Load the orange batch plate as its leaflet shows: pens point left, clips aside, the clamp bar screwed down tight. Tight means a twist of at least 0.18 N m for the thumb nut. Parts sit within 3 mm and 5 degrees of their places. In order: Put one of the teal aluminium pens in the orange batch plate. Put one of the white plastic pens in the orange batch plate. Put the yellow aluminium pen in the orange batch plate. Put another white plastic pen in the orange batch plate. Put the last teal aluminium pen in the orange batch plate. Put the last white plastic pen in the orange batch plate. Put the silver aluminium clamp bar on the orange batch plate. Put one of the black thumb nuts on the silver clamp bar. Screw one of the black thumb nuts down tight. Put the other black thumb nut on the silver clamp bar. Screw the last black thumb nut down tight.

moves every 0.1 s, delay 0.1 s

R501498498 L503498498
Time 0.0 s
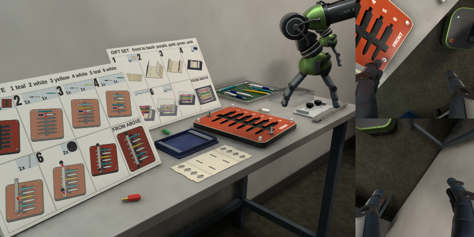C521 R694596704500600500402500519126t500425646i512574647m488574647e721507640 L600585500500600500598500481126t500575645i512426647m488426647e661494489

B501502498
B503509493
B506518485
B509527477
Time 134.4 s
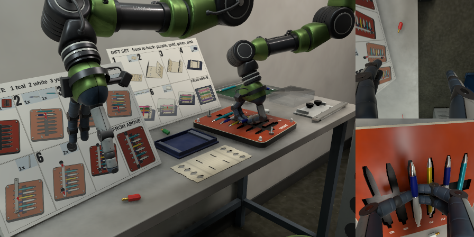C521 R558611524491599514429484568006t500489629i512511631m488512630e631531551 L462570390500600500557500418126t500575645i512426647m488426647e525510450

Rt500500501i500499500m500500501
Rt500498500i500502500m500502500
Rt500497500i500503500m500503500
Rt500495500i500504499m500504499
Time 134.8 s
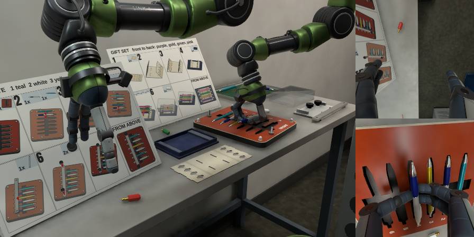C521 R558611524491599514429484568008t500489628i512513631m488513631e631531551 L462570390500600500557500418126t500575645i512426647m488426647e525510450

Rt500493501i500504500m500504500
Rt500493502
Rt500493502i500502500m500501500
Rt500493503
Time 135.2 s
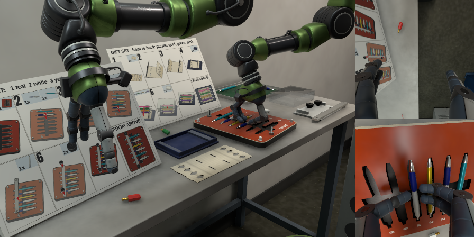C521 R558611524491599514429484568016t500484628i512517631m488517631e631531551 L462570390500600500557500418126t500575645i512426647m488426647e525510450

hold
R502501500501500500500t500494503
Rt500494503
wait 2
R503502500496499499500t500494504
R503502500492497498500
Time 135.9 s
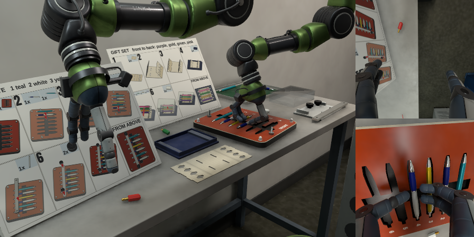C521 R558610524491599514429484568018t500482628i512517631m488517631e631531551 L462570390500600500557500418126t500575645i512426647m488426647e525510450

R503502500492497498500
Rt500494504
hold
R503502500
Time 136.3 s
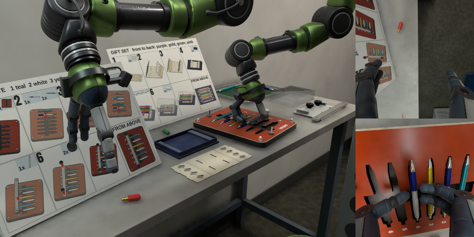C521 R558610524493599507427490568019t500482629i512517631m488517631e631531552 L462570390500600500557500418126t500575645i512426647m488426647e525510450

hold
hold
Rt500503501i500495500m500495500
Rt500504501
Rt500505500i500495500m500495500
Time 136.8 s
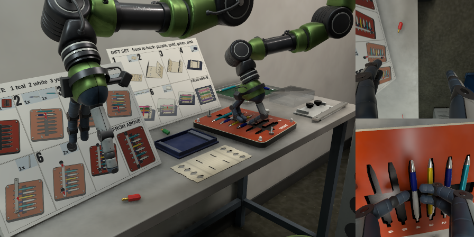C521 R558610524493600506427491567015t500483629i512515631m488515631e631531552 L462570390500600500557500418126t500575645i512426647m488426647e525510450

Rt500505500i500495500m500495500
Rt500505500i500495500m500495500
Rt500504501i500495500m500495500
Rt500504501i500500499m500499500
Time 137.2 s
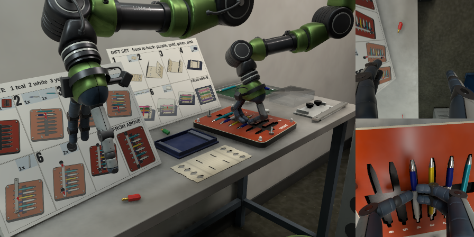C521 R558611524493600507427491567004t500489629i512510631m488510631e631531552 L462570390500600500557500418126t500575645i512426647m488426647e526510450

Rt500504501i500501500m500501500
Rt500500499i500499499m500499499
Rt500500499i500497499m500496498
Rt500500499
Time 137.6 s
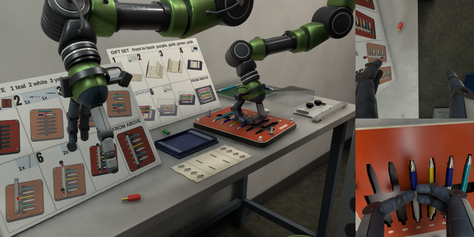C521 R558611524493600507427490567002t500492629i512510631m488510631e631531552 L462570390500600500557500418126t500575645i512426647m488426647e525510450

hold
Ri500498500m500497499
hold
hold
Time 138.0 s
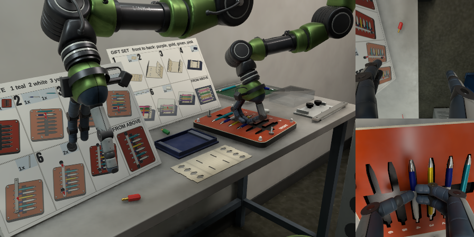C521 R558611524493600507427490567001t500491629i512509630m488509631e631531552 L462570390500600500557500418126t500575645i512426647m488426647e525510450

R503501500502500502500
R503501501503500503500
R504501501504500505500
R504501501504500504500
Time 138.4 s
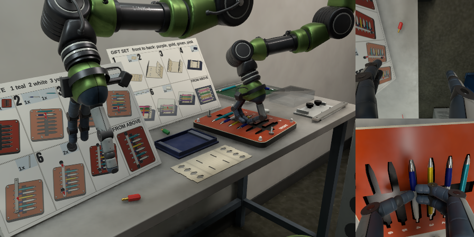C521 R558611524491599508427488567001t500491629i512509630m488509631e632531552 L462570390500600500557500418126t500575645i512426647m488426647e525510450

hold
hold
hold
hold
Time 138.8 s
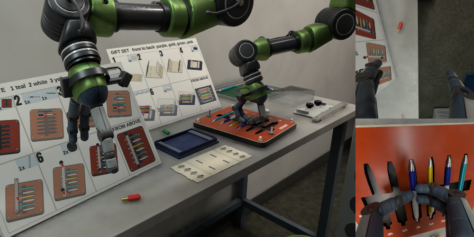C521 R558611524488599511428484567002t500491629i512509631m488509631e634532552 L462570390500600500557500418126t500575645i512426647m488426647e526510450

Ri500499500m500499500
R503500501t500500501i500499500m500499500
R503499501t500498500i500502500m500502500
R503498501t500497500i500503500m500503500
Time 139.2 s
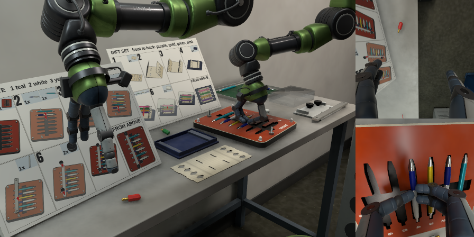C521 R559611524488599511428484567002t500491629i512509631m488509631e634532552 L462570390500600500557500418126t500575645i512426647m488426647e526510450

R502497500t500495500i500505500m500505500
Rt500493500i500507500m500507500
Rt500494500
hold
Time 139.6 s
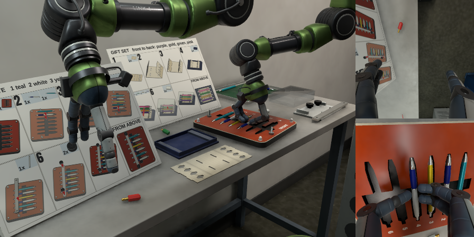C521 R559610525489599511427484567013t500485629i512515631m488515631e634532552 L462570390500600500557500418126t500575645i512426647m488426647e526510450

hold
hold
R501497500
R501494501
R501485502500500501500
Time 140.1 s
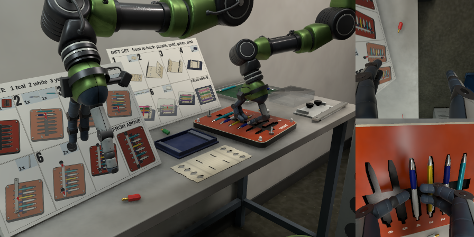C521 R559610524488599511427484567018t500482629i512517631m488517631e634532552 L462570390500600500557500418126t500575645i512426647m488426647e525510450

R501477507
R499475524502501503500
R497478544503502504500
R497485560504503505500
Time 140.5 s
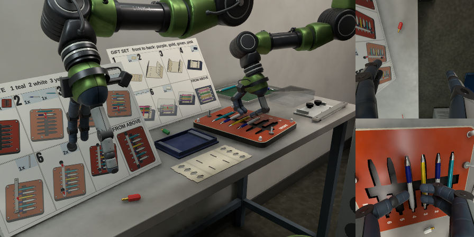C521 R558604528487598512428482567018t500482629i512517631m488517631e636532553 L462570390500600500557500418126t500575645i512426647m488426647e525510450

R498490567505504504500
R499495568505505504500
R500497567505504504500
R504498566505504504500
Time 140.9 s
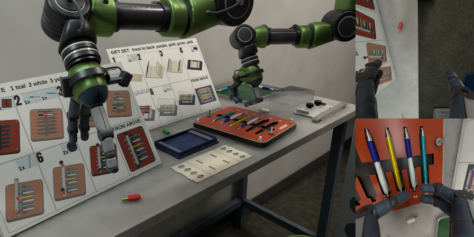C521 R557601548483597517432476569018t500482629i512517631m488517631e641534557 L462570390500600500557500418126t500575645i512426647m488426647e525510450

R508498568505503503500
R513499570504502503500
R516500572504501503500
R517501572503501503500
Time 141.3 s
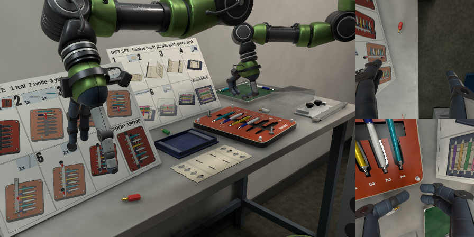C521 R559600570480596521435471570018t500482629i512517631m488517631e644535561 L462570390500600500557500418126t500575645i512426647m488426647e525510450

R516501570503501502500
R514502569
R514503569
R513503569500500498500
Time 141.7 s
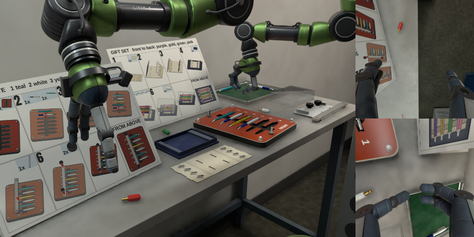C521 R564601592478595523436468570018t500482629i512517631m488517631e647535564 L462570390500600500557500418126t500575645i512426647m488426647e525510450

R514504570498499497500
R513504570497499496500
R514506569496499496500
R515509568495499495500
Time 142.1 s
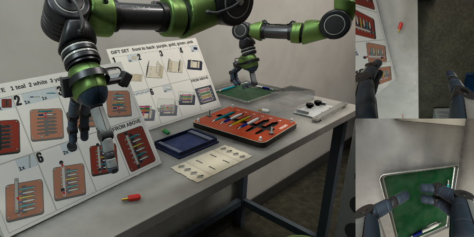C521 R568602613480596520434472570018t500482629i512517631m488517631e643534570 L462570390500600500557500418126t500575645i512426647m488426647e525510450

R516512566494498494500
R515513558494498493500
R512511547495498494500
R508507530
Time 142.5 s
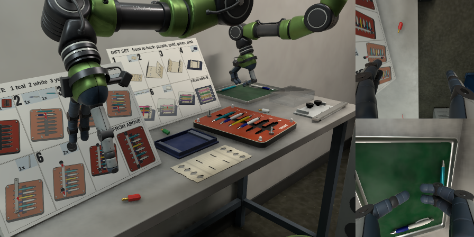C521 R572606633486598514432481570018t500482629i512517631m488517631e634529582 L462570390500600500557500418126t500575645i512426647m488426647e525510450

R505503515498499497500
hold
hold
hold
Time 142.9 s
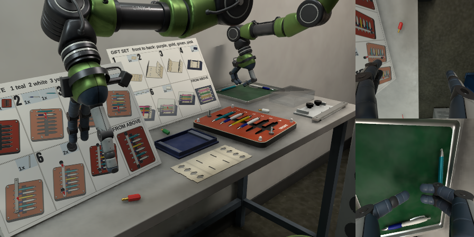C521 R574608638489599511430485570018t500482629i512517631m488517631e629525589 L462570390500600500557500418126t500575645i512426647m488426647e525510450

R501499500
Ri500499500m500499500
Ri500502501m500501501
Ri500503501m500503501
hold
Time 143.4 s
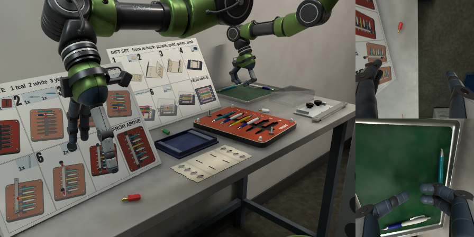C521 R573608639489599511430485570018t500482629i512517631m488517631e629525589 L462570390500600500557500418126t500575645i512426647m488426647e525510450

Ri500503501m500503501
Ri500503501m500503501
Ri500503501m500503501
Ri500503501m500503501
Ri500503501m500503501
Ri500503501m500503501
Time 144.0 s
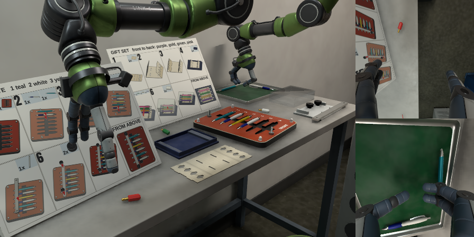C521 R573608638489599511430485570024t500482629i512523633m488523633e629525589 L462570390500600500557500418126t500575645i512426647m488426647e525510450

Rm500503501
Ri500502501
Rm500502501
hold
Ri500501501
Ri500504503m500504503
Ri500504503
Ri500504503m500504503
Ri500504503m500504503
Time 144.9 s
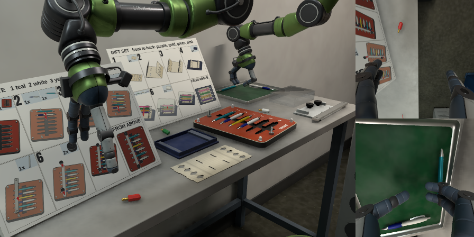C521 R573608638489599511430485570030t500482629i512529637m488529637e629525589 L462570390500600500557500418126t500575645i512426647m488426647e525510450

Ri500504503m500504503
Ri500504503m500504503
Ri500504503m500504503
Ri500504502m500504502
Ri500505502m500505502
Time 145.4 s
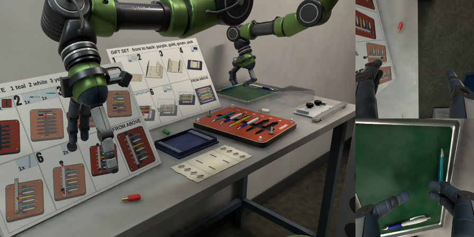C521 R573608638489599511430485570037t500482629i512536642m488536642e629525589 L462570390500600500557500418126t500575645i512426647m488426647e525510450

Ri500503502m500503502
Ri500509501m500509501
Ri500505502m500505502
Ri500504502m500504502
Ri500503502m500503502
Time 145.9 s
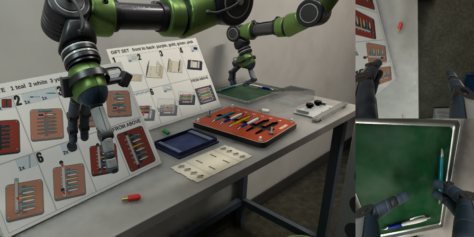C521 R573608638489599511430485570046t500482629i512545645m488544645e629525589 L462570390500600500557500418126t500575645i512426647m488426647e525510450

Ri500503502m500504502
Ri500504501m500504501
Ri500505501m500505501
Ri500505501m500505501
Ri500505501
Ri500505501m500505501
Ri500505501m500505501
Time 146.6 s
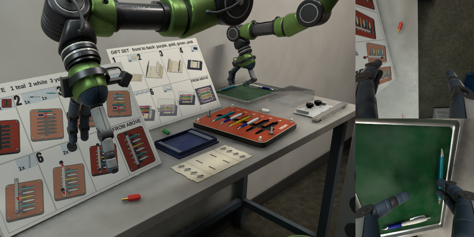C521 R573608638489599511430485570054t500482629i512553647m488553647e629525589 L462570390500600500557500418126t500575645i512426647m488426647e525510450

Ri500505501m500505501
Ri500505500m500505500
Ri500505500m500505500
Ri500505500m500505500
R501501501i500505500m500505500
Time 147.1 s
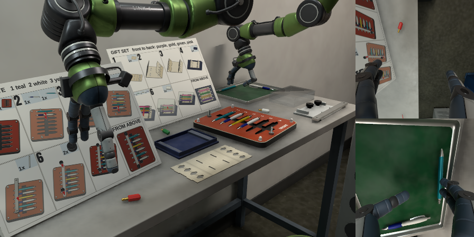C521 R573608638489599511430485570062t500482629i512561648m488561648e629525589 L462570390500600500557500418126t500575645i512426647m488426647e525510450

R500502501i500505500m500505500
R500503501i500505500m500505500
R499504501i500505499m500505499
R499504501i500506499m500505499
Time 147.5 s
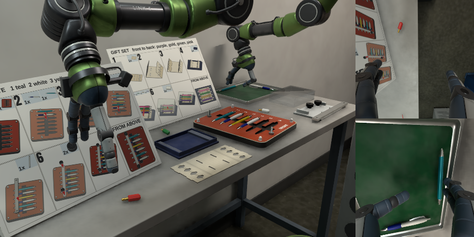C521 R573608639489599511430485570068t500482629i512567648m488567648e629525590 L462570390500600500557500418126t500575645i512426647m488426647e525510450

R499505501499500500500i500506499m500506499
R500505501
R500504501
hold
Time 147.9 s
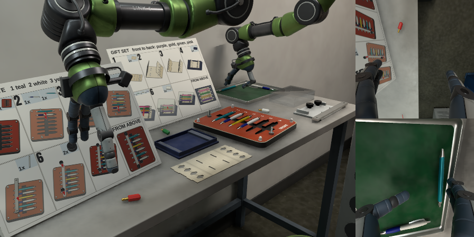C521 R573610639490599510430485570075t500482629i512574647m488574647e627524591 L462570390500600500557500418126t500575645i512426647m488426647e525510450

hold
R501500500
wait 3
R502503500500500499500
R502506500
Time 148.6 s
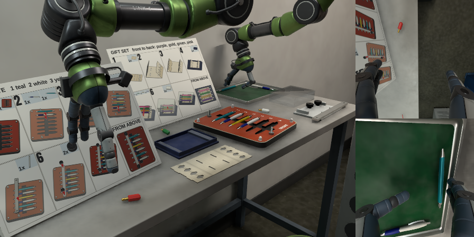C521 R572611639490599510430485570075t500482629i512574647m488574647e626523592 L462570390500600500557500418126t500575645i512426647m488426647e525510450

R502507500
R502507500
R503505499
R505503497
